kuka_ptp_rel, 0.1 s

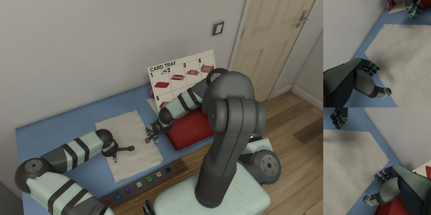R joints 121 10 49 112 49 16 3, 492 -52 68, -7 -1 -100, 100 7 -7, 54, tips 12 6 105, 18 72 106, 3 72 105, -11 73 102. L joints 106 38 67 117 63 26 -20, 492 148 63, -6 1 -100, -100 8 6, 54, tips 13 -6 104, 18 -72 106, 3 -72 105, -11 -73 102. Torso joints 767. Base. Camera -87 206 911, 62 -33 -71, -47 -88 0

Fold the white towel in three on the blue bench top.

R: PTP_REL {A1 -1.24, A2 -0.75, A3 -0.22, A4 -0.56, A5 0.34, A6 1.89, A7 1.00}
R: GRIP(49.2)
R: SET_index({index_x 0.0, index_y -1.3, index_z 0.0})
L: PTP_REL {A1 -1.13, A2 0.39, A3 -0.57, A4 -0.59, A5 -2.06, A6 1.73, A7 -1.63}
L: GRIP(51.5)
L: SET_thumb({thumb_x -0.3, thumb_y -2.3, thumb_z 0.0})
L: SET_index({index_x 0.0, index_y 1.1, index_z 0.0})
L: SET_middle({middle_x 0.0, middle_y 0.9, middle_z 0.0})
